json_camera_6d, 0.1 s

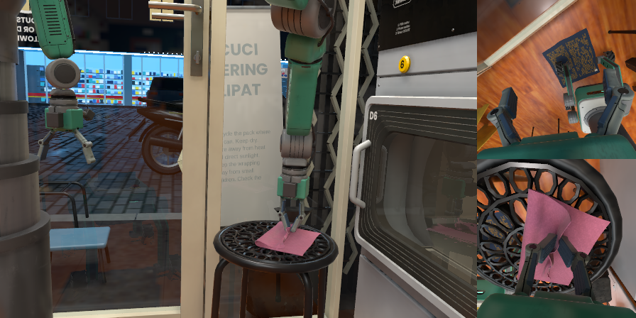R 135 176 990, -4 99 16, 93 9 -34, 3. L -435 7 965, -4 99 16, 98 6 -17, 116. Base. Camera 811, 4 -99 -16
{"right": {"position": [0.135, 0.176, 0.990], "rotation": [0.355, -0.138, 0.925, 0.934, 0.093, -0.344], "gripper": 0.003}, "left": {"position": [-0.435, 0.007, 0.965], "rotation": [0.175, -0.154, 0.972, 0.984, 0.064, -0.167], "gripper": 0.116}, "base": [0.000, 0.000, 0.000]}

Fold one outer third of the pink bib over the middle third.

{"right": {"position": [0.135, 0.170, 0.990], "rotation": [0.372, -0.149, 0.916, 0.915, 0.225, -0.335], "gripper": 0.000}, "left": {"position": [-0.435, 0.007, 0.965], "rotation": [0.175, -0.154, 0.972, 0.984, 0.063, -0.167], "gripper": 0.116}, "base": [0.000, 0.000, 0.000]}
